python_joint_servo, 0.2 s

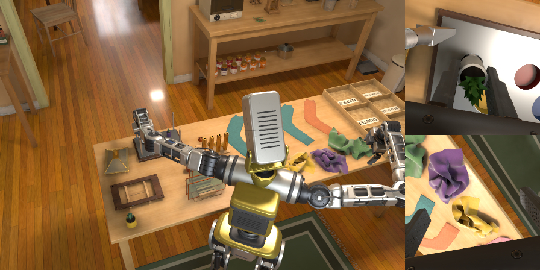R joints 140 76 -124 95 -78 87 -88, 445 -429 319, 28 8 -96, -92 -24 -29, 110. L joints 55 79 -67 46 93 -65 4, 366 715 76, 16 13 -98, 63 -77 0, 30. Torso joints 488. Base. Camera -851 -37 1449, 68 22 -69, 34 -94 3
right.servo_j([2.452, 1.325, -2.166, 1.650, -1.355, 1.523, -1.539])
right.gripper.move(0.110)
left.servo_j([0.954, 1.379, -1.177, 0.796, 1.626, -1.139, 0.077])
left.gripper.move(0.030)
torso.move(0.488)
base.move(0.000, 0.000, 0.000)

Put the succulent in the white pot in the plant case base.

left.servo_j([0.945, 1.372, -1.178, 0.787, 1.632, -1.129, 0.072])
left.gripper.move(0.000)
